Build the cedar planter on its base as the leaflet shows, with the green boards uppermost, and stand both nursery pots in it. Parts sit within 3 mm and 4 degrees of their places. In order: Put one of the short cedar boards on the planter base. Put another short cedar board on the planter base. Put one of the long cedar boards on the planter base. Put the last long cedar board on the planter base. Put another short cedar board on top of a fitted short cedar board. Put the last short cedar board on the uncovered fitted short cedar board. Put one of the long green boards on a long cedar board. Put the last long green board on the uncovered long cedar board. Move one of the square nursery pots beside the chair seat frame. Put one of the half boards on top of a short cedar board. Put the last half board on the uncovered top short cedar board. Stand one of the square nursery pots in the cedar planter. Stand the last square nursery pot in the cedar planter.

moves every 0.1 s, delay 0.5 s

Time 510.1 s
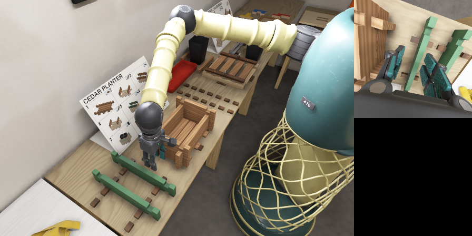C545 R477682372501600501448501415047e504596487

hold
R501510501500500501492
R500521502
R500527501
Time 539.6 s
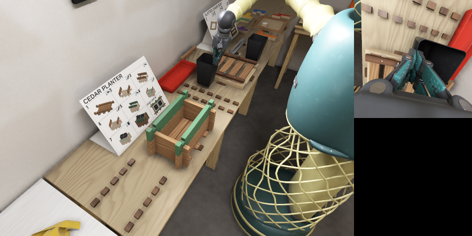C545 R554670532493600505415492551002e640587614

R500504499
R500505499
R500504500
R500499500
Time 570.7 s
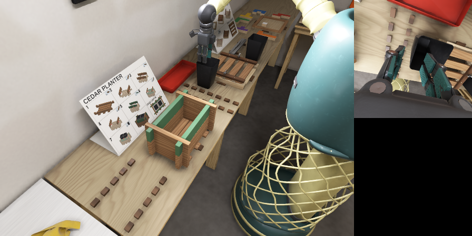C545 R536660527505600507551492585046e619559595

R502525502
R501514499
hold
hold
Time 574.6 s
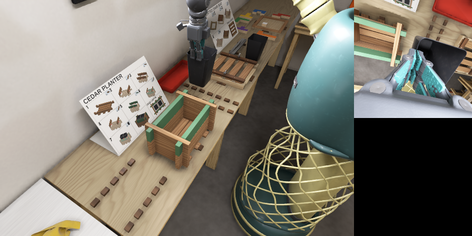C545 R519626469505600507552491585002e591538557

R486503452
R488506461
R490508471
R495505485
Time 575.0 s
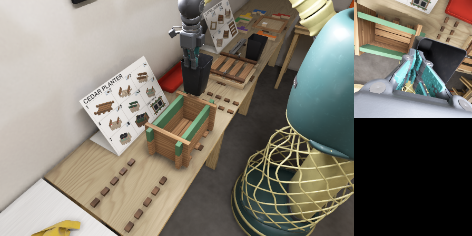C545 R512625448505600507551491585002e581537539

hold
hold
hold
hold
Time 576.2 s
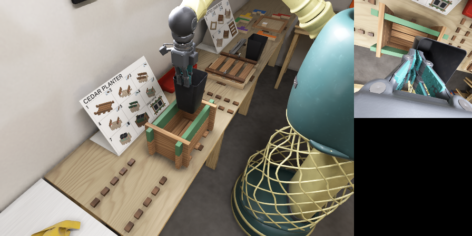C545 R505631427505600507551492585002e569541518

R499535500
R499529500
R500521499
R501513500
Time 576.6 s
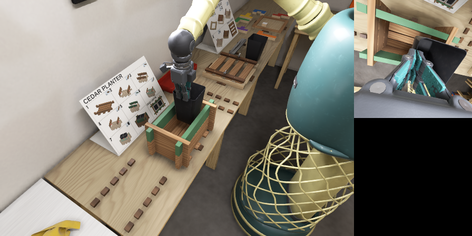C545 R505651427505600507551491585002e563549517

R500507500
R500503500
hold
hold
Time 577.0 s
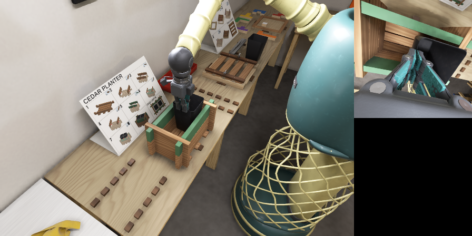C545 R504664427505600507551491585002e560554516

hold
hold
R501498500
R501497500
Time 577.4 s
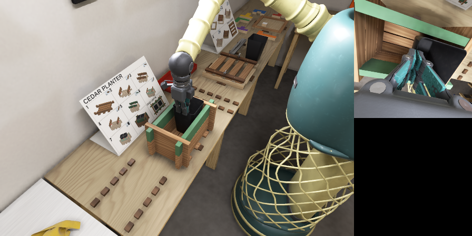C545 R504667427505600507551492585002e559556515

R501497500
R501499499
R501503499
R501505499
R501505499
R501504500
R501504500
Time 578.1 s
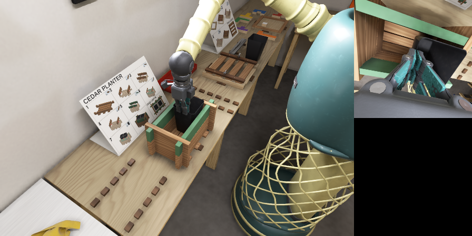C545 R505666427505600507551492585002e559556515

hold
hold
R500500500
hold
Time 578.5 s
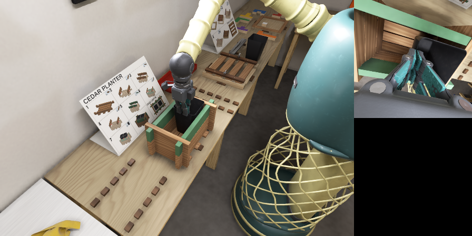C545 R505667427505600507551492585002e559556515

hold
hold
R500500500500500500518
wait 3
R500497500
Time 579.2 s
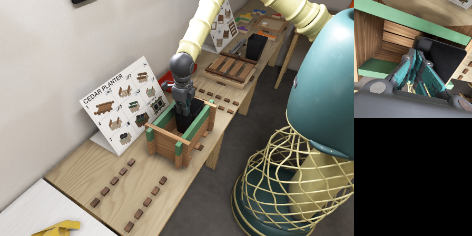C545 R505667427505600507551492585002e559556515

R502488503
R504479508500500500522
R506479515
R509484524
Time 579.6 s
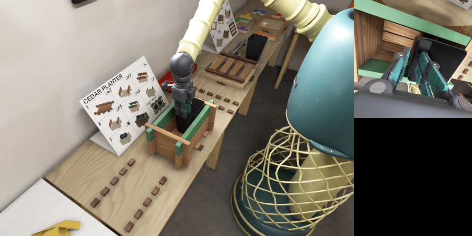C545 R505667427505600507551492585024e559556515

R513491535500501500500
R516495545
R519498550
R520499551
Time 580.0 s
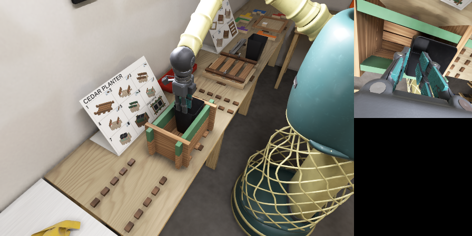C545 R506661430505600507551492585032e561553517

R521500551501501499500
R523500550
R524500550
R525500549
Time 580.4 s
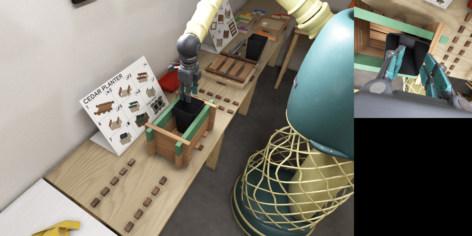C545 R512658446504600506552492585046e568548531

R526501548
R526500547501501500500
R526500547
R527500548e539506540
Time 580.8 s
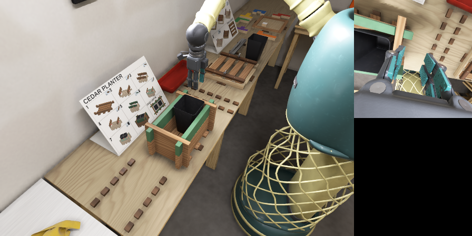C545 R522658469504600507553492584046e580545550

R529500549500501499500e542509540
R530500550e547507538
R530499548e548508535
R531499546e549511533
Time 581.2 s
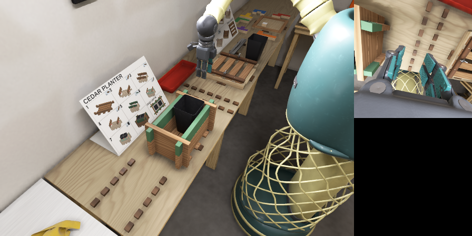C545 R534658493504600507554492584046e599544571

R531500543e549513530
R531501543501501499500e550516528
R531501544e553520527
R532499545e558524527
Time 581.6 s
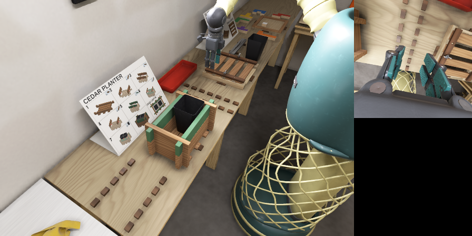C545 R546658512504600506554493584046e614547585

R532498545e560528525
R533498544501501499500e560533522
R532498543e561540520
R532498542
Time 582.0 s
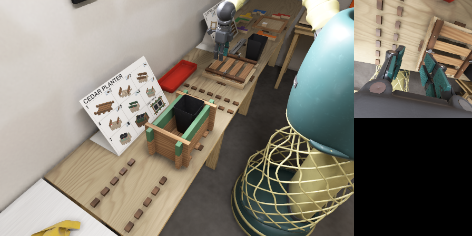C545 R562658534505600506555493583046e644556603

R531499539502501499500
R529500535
R527499531
R525498528
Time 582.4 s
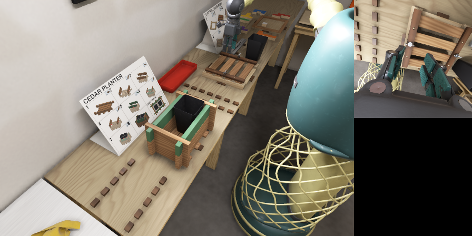C545 R576658553504600506556493583046e672572614

R524498526
R526500528501501499500e529570494
R530501531e530561488
R535502534e536551484
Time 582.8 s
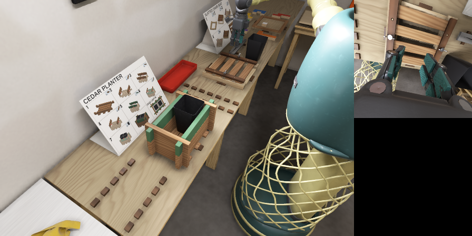C545 R589658569504600506556493582046e695599618

R539500535e539538481
R539500534e538529480
R537501532501501499500e536519480
R533503529e534510481
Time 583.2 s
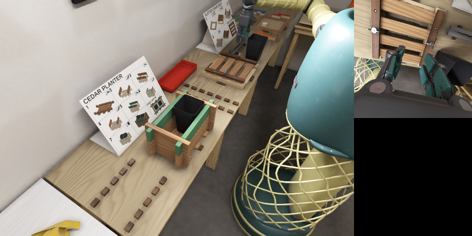C545 R601657581504600506557493582046e709630615

R528505524e528502484
R521506519e524499487
R511504511e513498493
R503500503501501499500
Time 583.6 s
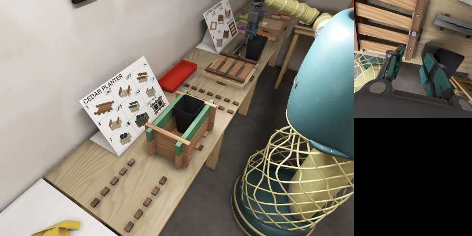C545 R615658594504600506557493582046e722643608

hold
hold
R501514499501500500484e508493497
R503528498e516484494
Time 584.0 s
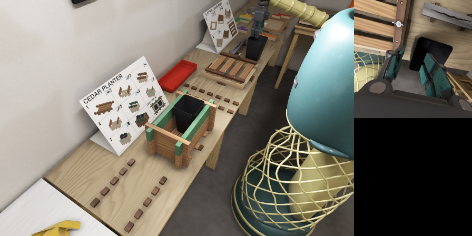C545 R627661604504600506557493581046e736646600

R503529498e516485494
R501523498e508491496
R499512499
hold
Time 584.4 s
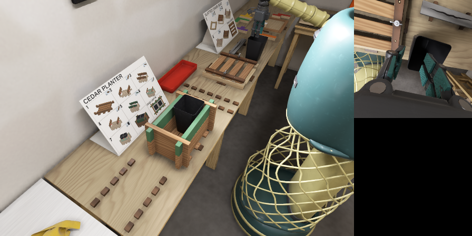C545 R627661604505600507558492581046e736646600

hold
R500499499500500500470
hold
hold
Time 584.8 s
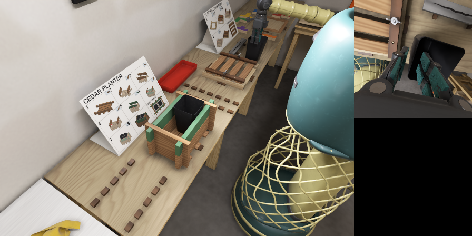C545 R627673603505600507558491581030e742640598

hold
hold
hold
hold
hold
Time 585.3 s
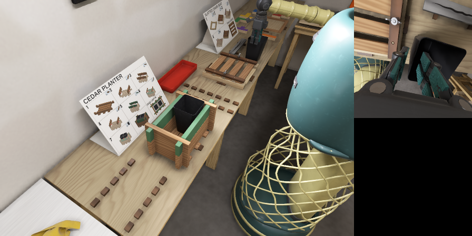C545 R627673603505600507558491581030e742640598

hold
hold
R498483500e498489504
R494467499e492482509
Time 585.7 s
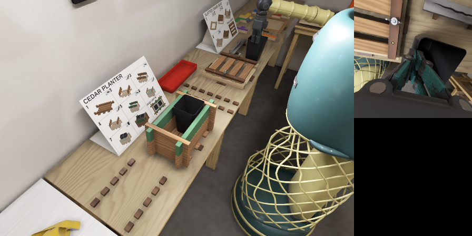C545 R627673604505600507558491581003e742640598

R485460491e480482516
R475459483
R470460479
R467463476
R463472472
R458482469
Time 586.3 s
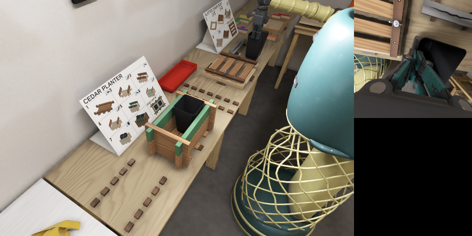C545 R624662602505600507558492581002e738635602

R455489468499499500500
R454492467
R457492466
R459491464
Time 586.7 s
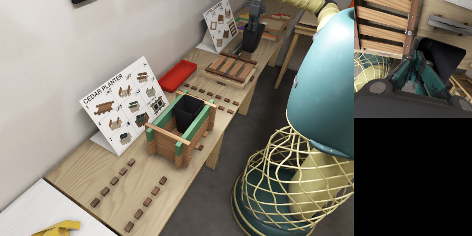C545 R612647594505600507558491581003e724627610

R461491464500499501500
R462491465
R464491464
R464491462
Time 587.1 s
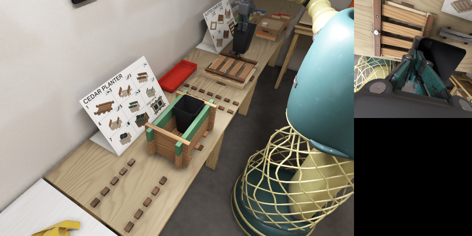C545 R590642578506600507557491581003e696610619

R464493461
R464494460500499500500e447478491
R465494457e446479488
R465493456e445479484
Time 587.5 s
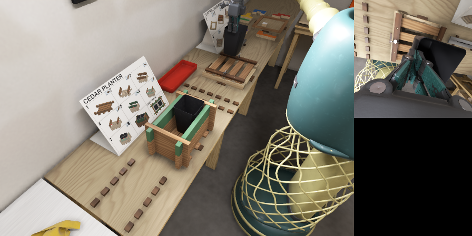C545 R576639564505600507557491582003e679600620

R466492455
R466492457500499501500
R467492458
R468492458e454485476
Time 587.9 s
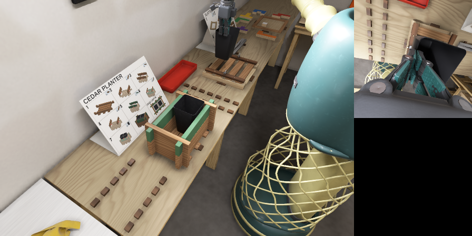C545 R560636547506600507556491582003e655588617

R469493457e454488474
R469494455e455488472
R468493454499499501500
R467491454
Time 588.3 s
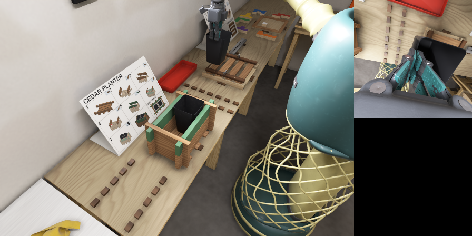C545 R545632528506600507555491583003e631578609

R470491453
R474491452e461490463
R476491452500499501500e463492463
R476491451e465491460
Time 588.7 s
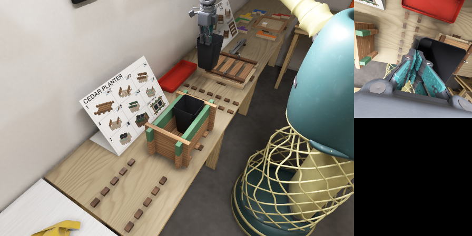C545 R530629506505600507555491583003e606570593

R476491451e468491459
R477491451e469493458
R478492452e472494458
R479493452500499501500e473495456
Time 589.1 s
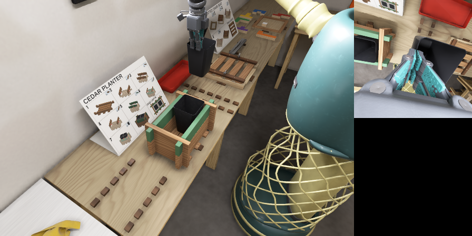C545 R518625485505600507554491584003e588565577

R479495451e474497455
R480498449
R482500449
R484499449
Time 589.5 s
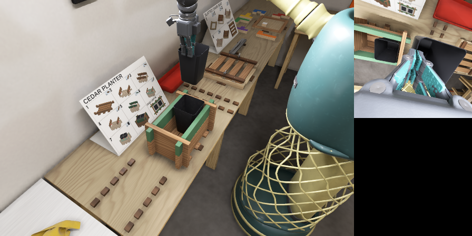C545 R509621466505600507554491584003e577562563

R485499449500499501500
R486500449e483505453
R487501449
R488503452
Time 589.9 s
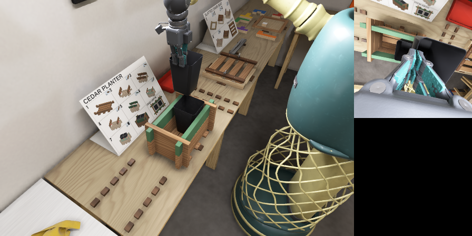C545 R500620444505600507553491584003e566561542

R491507461
R494509471
R496506485
R499502496499499500500
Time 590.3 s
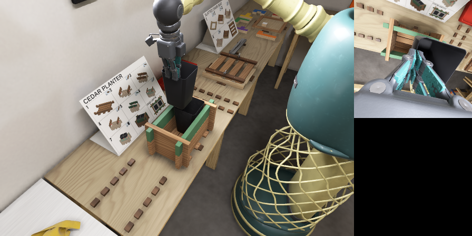C545 R494620421505600507553491585003e558561521

hold
R500499502500500500500
hold
hold
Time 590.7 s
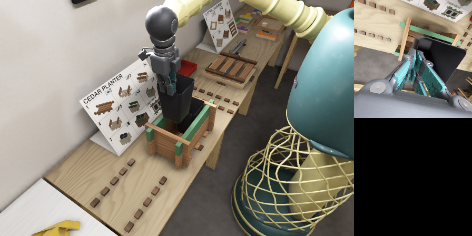C545 R490623405505600507552491585003e553564503

R501508495
R502516492
R501522493
R499525495
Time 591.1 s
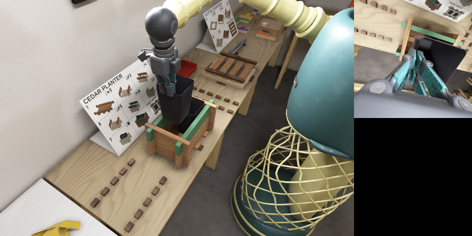C545 R490623405505600507552492585002e553564502

R499532498
R499539500
R499544500
R500546499
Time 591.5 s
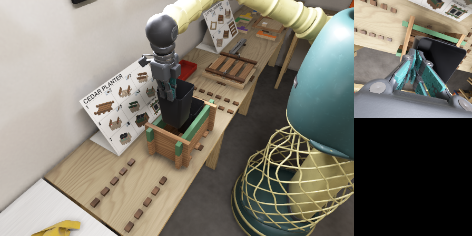C545 R490627403505600507552492585003e552566501

R500545499
R500539500e494523502
R499530501
R498521501
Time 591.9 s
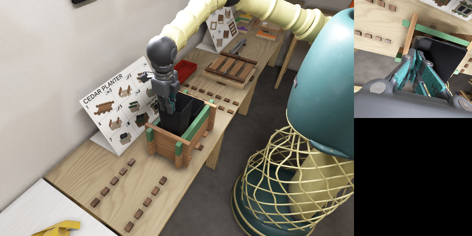C545 R490646402505600507552492585003e549575501

R499513501
R500508500
R500504500
hold
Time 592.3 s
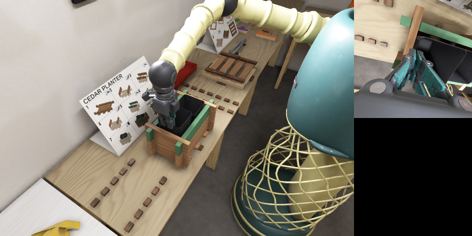C545 R489663402505600507552492585002e546584501

hold
R500500500
R500498501
R500496501
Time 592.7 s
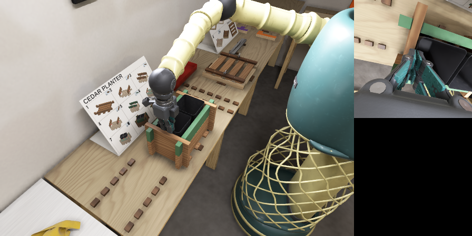C545 R489667402505600507552492585002e546586501

R501495500
R502496499
R502499499
R501502500
R501505500
R501506500
R501505500
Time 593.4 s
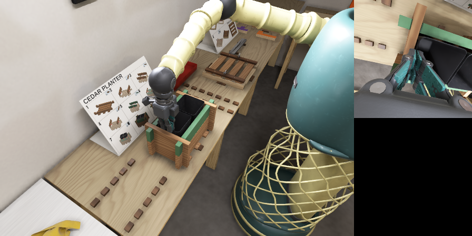C545 R489666403505600507552492585002e546585501

R500504500
hold
hold
R500500500
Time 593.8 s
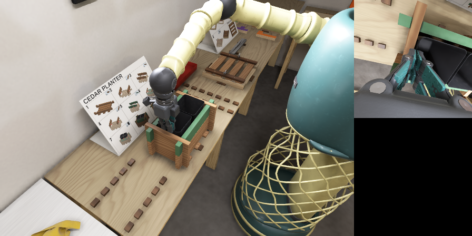C545 R490667402505600507552492585002e546586501

hold
hold
R500500500
R500500500500500500518
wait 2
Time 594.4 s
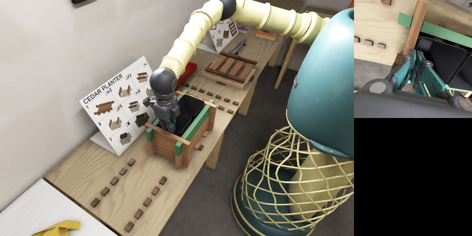C545 R490667402504600507552492585002e546586501

hold
R500497500
R501487500
R503475500500500500505
R506467502
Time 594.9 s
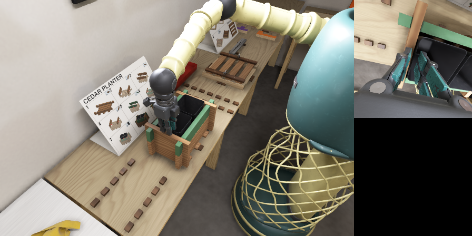C545 R490667402505600507552492585024e546586501

R512466506500500500511
R522470510
R530474514500500500505
R534477516
